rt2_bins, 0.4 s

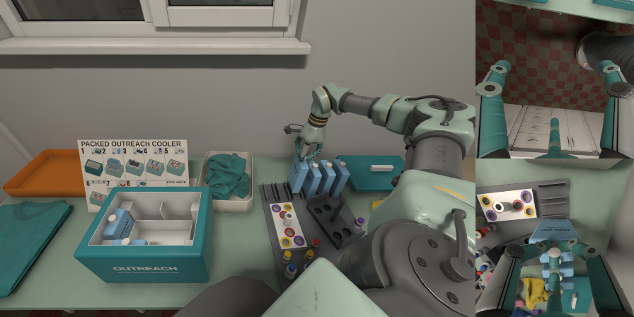R 399 -612 221, 5 7 -100, 38 -92 -5, 15, tips 0 -14 145, 12 8 145, -16 8 145. L 413 463 542, 0 0 -100, 0 -100 0, 142, tips 0 82 147, 71 -41 147, -71 -41 147. Base. Head -38 41. Camera 92 -54 729, 59 -46 -66, -62 -79 0

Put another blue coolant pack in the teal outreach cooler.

0 148 184 164 124 130 86 234 128 128 128 128 128 128 128 128 128 128 128 128 128 128 128 0 128 128 128 128 128 128 128 128 128 128 128 128 128 128
